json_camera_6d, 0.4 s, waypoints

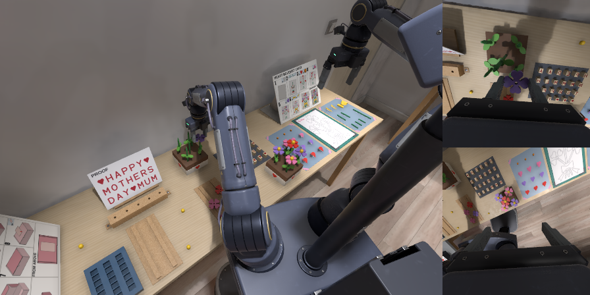R 401 -226 794, -4 69 72, 95 -19 24, 110. L -101 -49 1053, -4 69 72, 78 -43 46, 52. Base. Camera 924, 4 -69 -73
{"right": {"position": [0.401, -0.226, 0.794], "rotation": [-0.301, -0.700, 0.648, 0.953, -0.189, 0.237], "gripper": 0.110}, "left": {"position": [-0.101, -0.049, 1.053], "rotation": [-0.627, -0.581, 0.519, 0.778, -0.431, 0.457], "gripper": 0.052}, "base": [0.000, 0.000, 0.000]}

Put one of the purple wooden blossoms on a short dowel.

{"right": {"position": [0.401, -0.226, 0.794], "rotation": [-0.301, -0.701, 0.647, 0.953, -0.190, 0.237], "gripper": 0.110}, "left": {"position": [-0.102, -0.034, 1.066], "rotation": [-0.627, -0.581, 0.519, 0.778, -0.432, 0.457], "gripper": 0.046}, "base": [0.000, 0.000, 0.000]}
